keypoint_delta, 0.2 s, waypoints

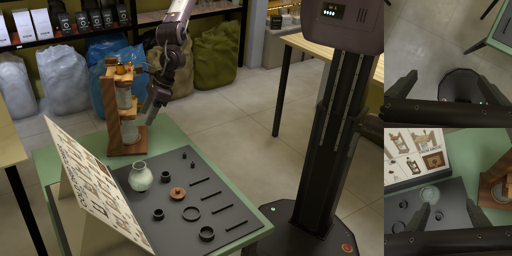R -153 613 987, -45 88 -14, -31 0 95, 66. L 494 611 745, -22 94 -26, -77 -1 64, 110. Base. Camera 866, 0 56 83, 100 0 0

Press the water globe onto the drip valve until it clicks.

R504533469506500498501500496 L500500500500500500500500500 B500500500
